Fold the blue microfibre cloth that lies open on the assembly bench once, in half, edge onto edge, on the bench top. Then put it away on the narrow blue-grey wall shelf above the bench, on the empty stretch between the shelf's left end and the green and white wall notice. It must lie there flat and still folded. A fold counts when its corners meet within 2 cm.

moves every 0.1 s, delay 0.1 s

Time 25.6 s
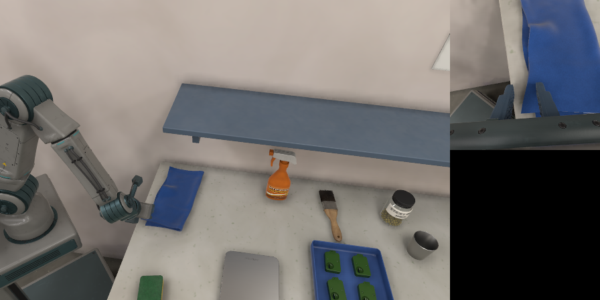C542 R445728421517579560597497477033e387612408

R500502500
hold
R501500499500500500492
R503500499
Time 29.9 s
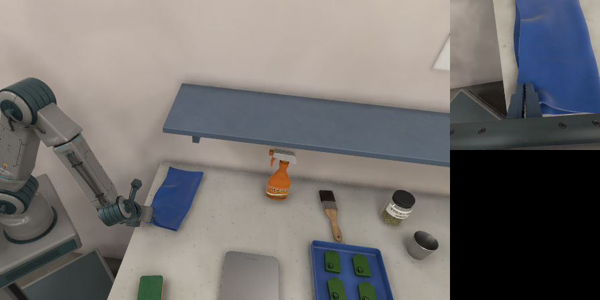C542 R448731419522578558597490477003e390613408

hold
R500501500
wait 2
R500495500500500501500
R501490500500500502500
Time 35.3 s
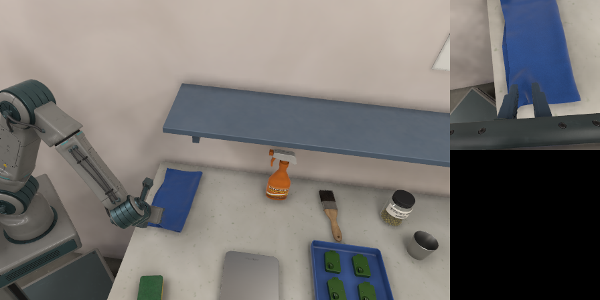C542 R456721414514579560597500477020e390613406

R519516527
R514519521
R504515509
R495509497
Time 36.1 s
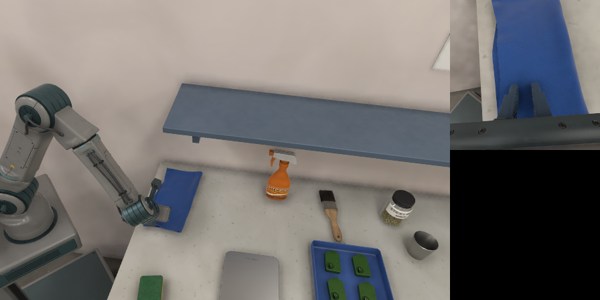C542 R457729419514579560597500477020e397617409

R481500483
R481500483
R483498483499501500500
R486494485498504501506
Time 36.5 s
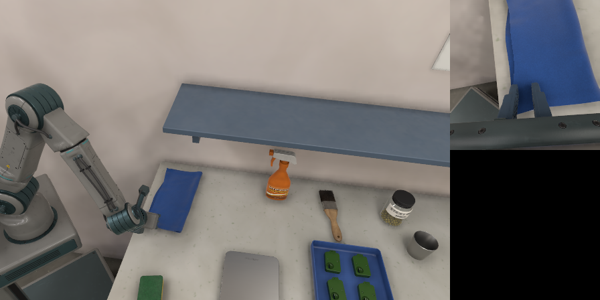C542 R449729412514579560597500477020e394615406

R490490489497509502500
R496487493495514503500
R501489497494517505500
R504494500495518507504
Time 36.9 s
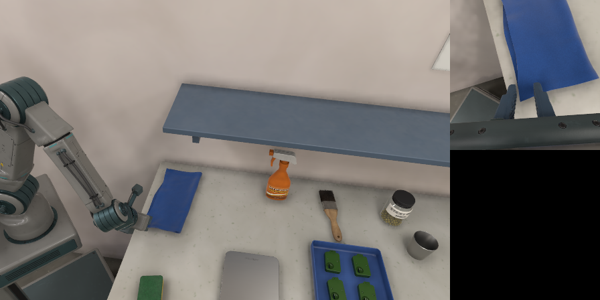C542 R446725408520582553593501462026e386611406

R506498502496517508500
R507499503496517508500
R506499503495517508500
R506499503495517508505
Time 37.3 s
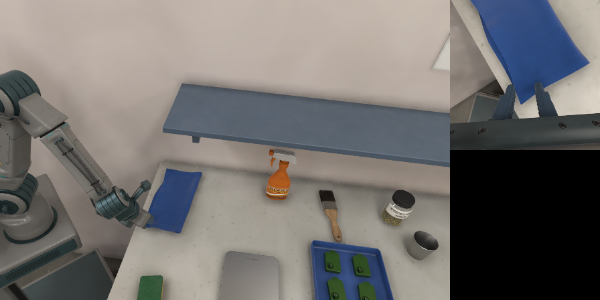C542 R449724409523588542580508440030e381609409

R506499503496517508500
R506499503496517508500
R506499503495517508500
R506499503495517508504
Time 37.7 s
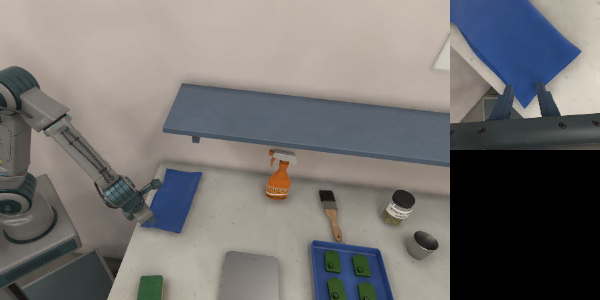C542 R451724410521593531562512422035e379608413

R506499503496517508500
R505499503496517508500
R505499503496517508500
R505499503495517508505
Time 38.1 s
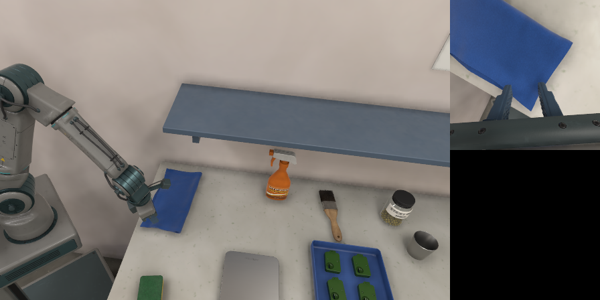C542 R453723411516597521539513409039e380609417

R505499503495517508500
R505498503496517508500e508506519
R504499503496517508500
R504499503496517508504
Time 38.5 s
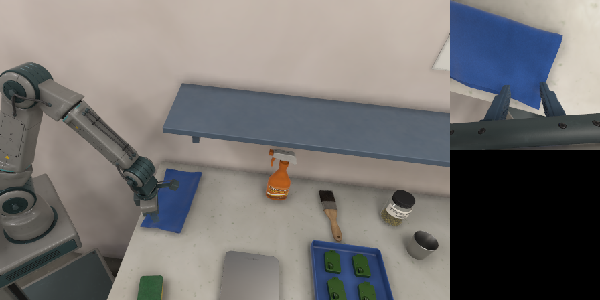C542 R455723412508599512514510402044e383611423

R504499503495517508500
R505498503495517508500
R505498504496517508500
R504498504496516507500
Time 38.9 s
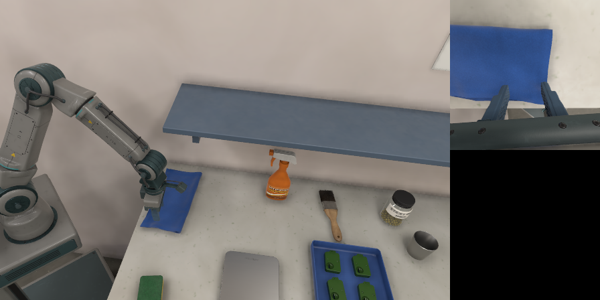C542 R457722414498600504489504401048e387614431

R502499502497510505500
R501500501499504502503
R500500500
hold
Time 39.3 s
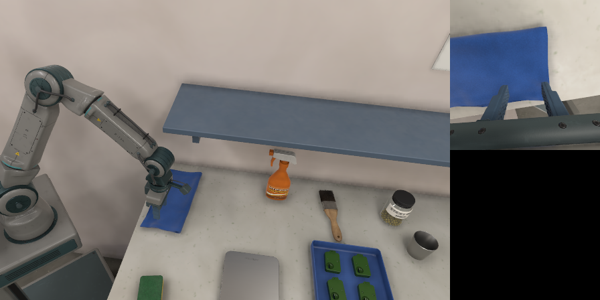C542 R458722414493600502476500403051e391617435

hold
hold
hold
R501507498
R502519496
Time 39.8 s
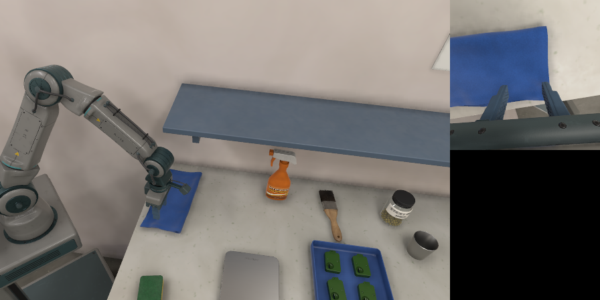C542 R458722414493600502477500403051e391617435

R502525495500499500500
R501521498
R500513499
R500508500
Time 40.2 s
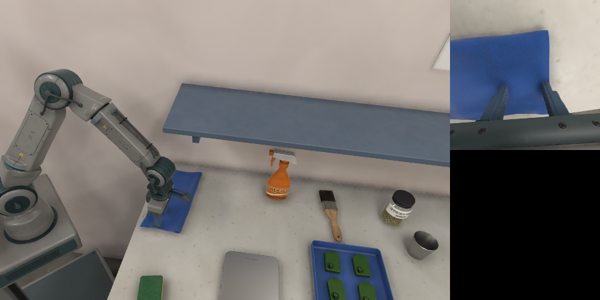C542 R459731413493600502477500403051e396620436

R500504500
R500503500
R500503500500500500490
R500503501
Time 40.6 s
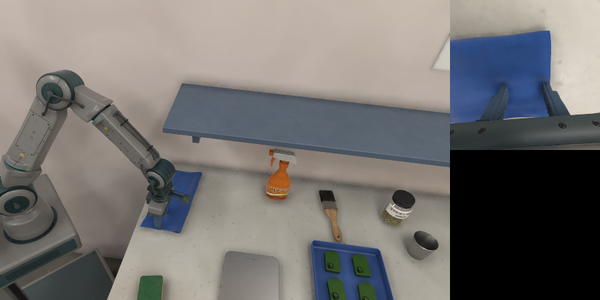C542 R459732413493600502477500403051e397621436

R500502502500500500490
R500502503
R500503503500500500490
R501503503
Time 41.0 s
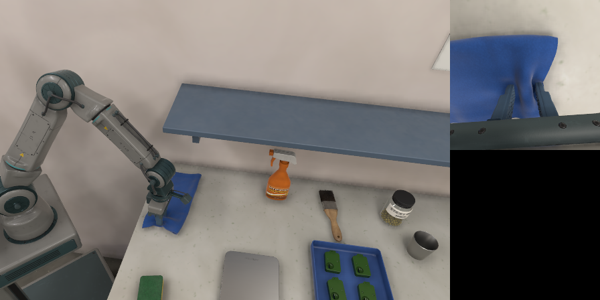C542 R459732414493600502477500403021e397621436

R501503503500500500490
R501503503
R500503503500500500493
R500503504500500500493
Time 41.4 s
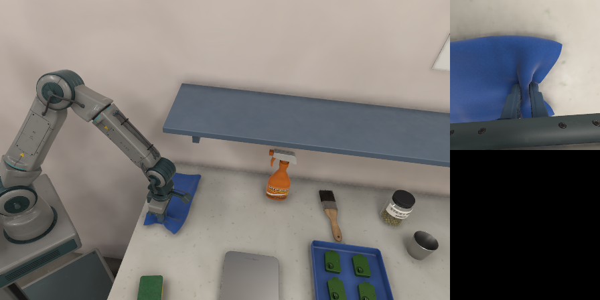C542 R459732414494600502477500403010e397621436

R500503503500500500495
R500503502500500500495
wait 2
R499488494507501499500
R498476488514502498500
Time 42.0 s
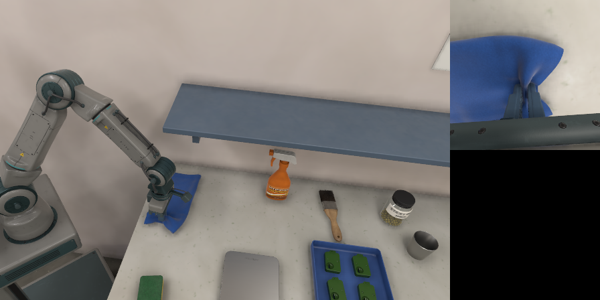C542 R459732415494600502477500403008e396621437

R497467483517502497500
R498465485517502496500
R498461486517503496500
R498459485517504497500
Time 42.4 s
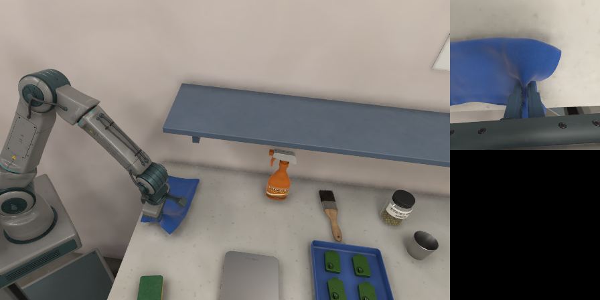C542 R458720410499597522476521405008e391615424

R498456486517505498500
R498453488516505498500
R498451487516505498500
R498453488515505498500
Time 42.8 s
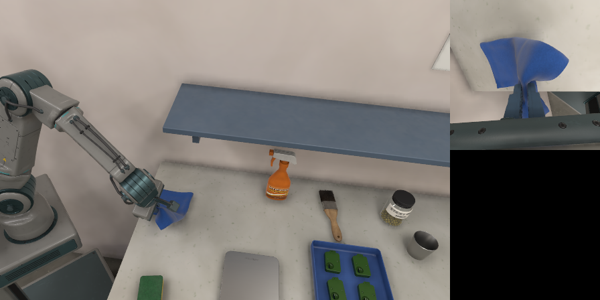C542 R457702404505590544471544415008e384611414

R499471492510503499500
R500489498
hold
hold
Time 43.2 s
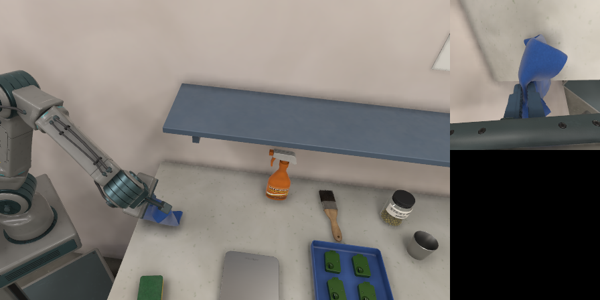C542 R457689400509583556469555423008e382609411

hold
hold
R500500500
hold
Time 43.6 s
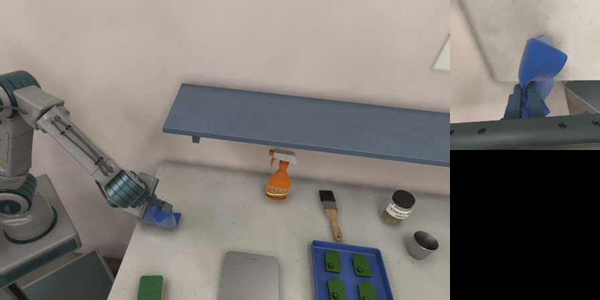C542 R457689400509583556469555423008e382609411

hold
hold
R500496500e501497502
R500490500e501490502
R500483500e501482501
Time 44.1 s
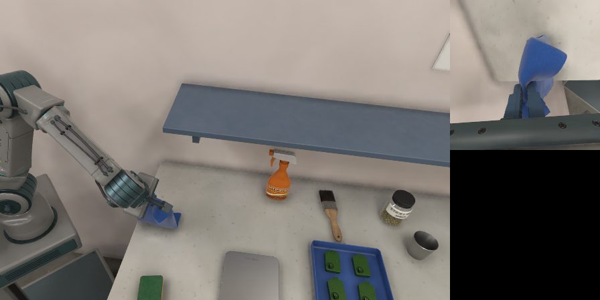C542 R457689400509583556468555423008e382609411

R500477500e500478500
R500472500e498477500
R500474500501500500500e498478500
R499477500e499479499
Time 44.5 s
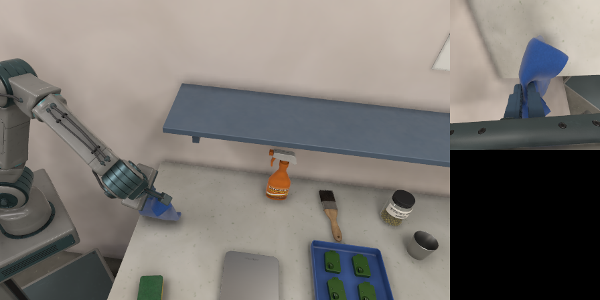C542 R457680400509583556469555423008e382601411

R500479500e500479500
R500479500e500478500
R500478500e500478500
R500479500e500478500
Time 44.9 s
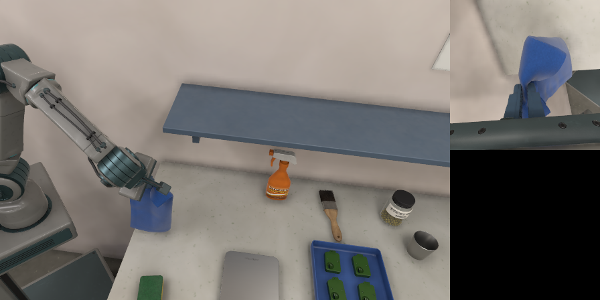C542 R457670400509582556469556423008e381592411

R500478500e500478500
R500478501e500478500
R500479500e500478500
R500483500e501479501
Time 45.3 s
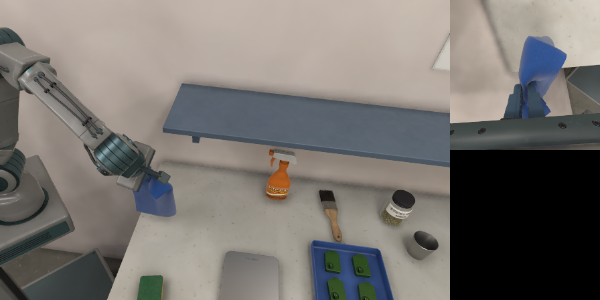C542 R457661400509582556469556423008e381583411

R500490500e502484501
hold
R500499500
hold
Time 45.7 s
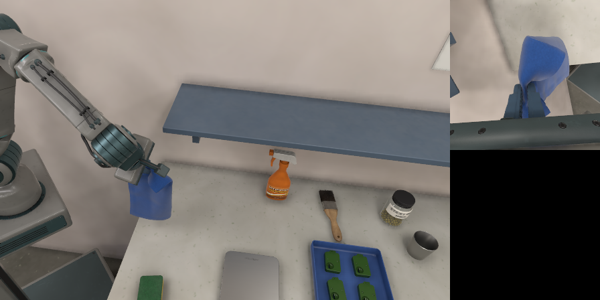C542 R457657400509582556469556423008e382576411

hold
hold
hold
hold
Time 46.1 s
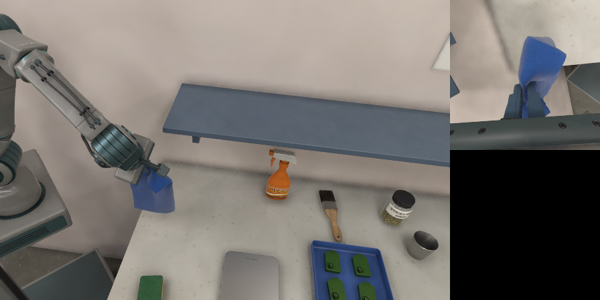C542 R457656400509582556469556423008e382576411

hold
hold
hold
hold
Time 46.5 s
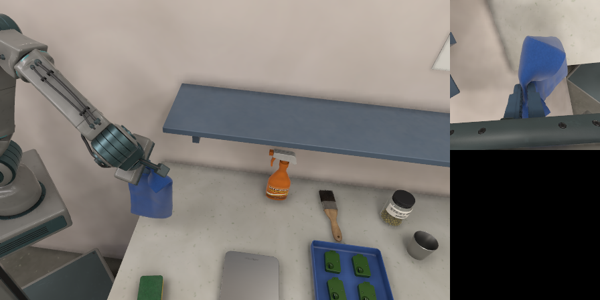C542 R457656400509582556469556423008e382576411

hold
hold
hold
hold
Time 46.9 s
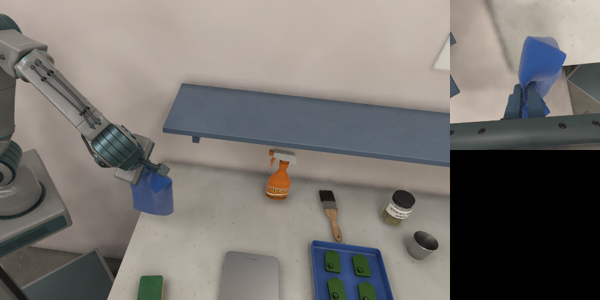C542 R457656400509582556469556423008e382576411

hold
hold
hold
hold
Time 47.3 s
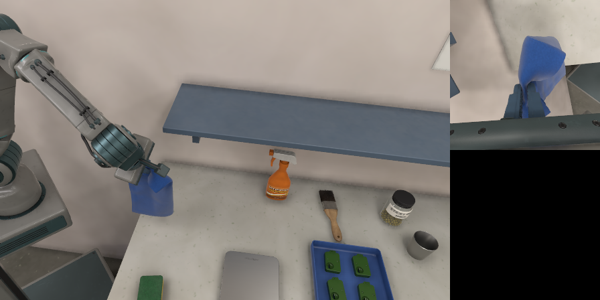C542 R457656400509582556469556423008e382576411

hold
hold
R508478500503505499500
R515457501505509497500
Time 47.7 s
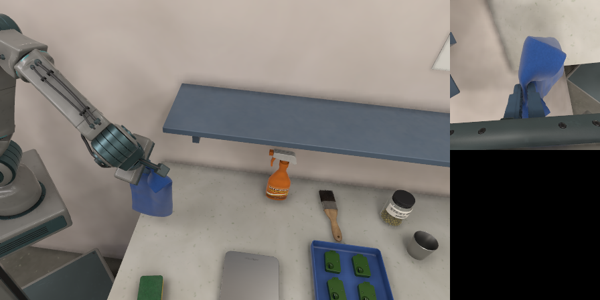C542 R457656400509582556469556423008e382576411

R518446500506511497500
R519446501506512497500
R521446501506512497500
R519447501506511497500
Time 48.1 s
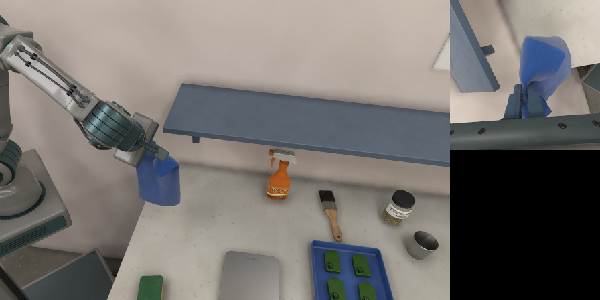C542 R464637400520578559460562432008e378575410

R519447500506511497500
R519447500506512497500
R520447500506512497500
R520447500506512497500
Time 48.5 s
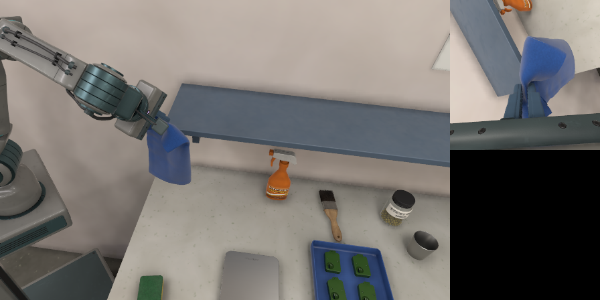C542 R472615400533572561453568444008e377575409

R523451503506512497500
R527456508506512496500
R533463514506514494500
R537469519505516493500
